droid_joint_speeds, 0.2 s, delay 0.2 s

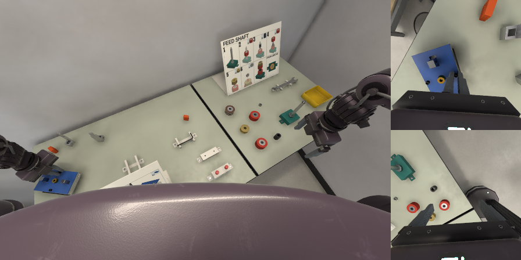R joints 122 89 -133 113 -79 -4 -156, 359 -421 193, 0 0 -100, -100 0 0, 110. L joints 47 92 -89 82 -48 6 -36, 287 602 53, 0 0 -100, 88 -48 0, 9. Torso joints 850. Base. Camera 119 -1 723, 48 -1 -88, -1 -100 0

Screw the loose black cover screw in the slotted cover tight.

[0.00, 0.00, 0.00, 0.00, 0.00, 0.00, 0.00, 0.00, -0.05, 0.00, 0.05, 0.00, 0.00, 0.00, -1.00, 1.00, 0.000, 0.000, 0.000, 0.00]
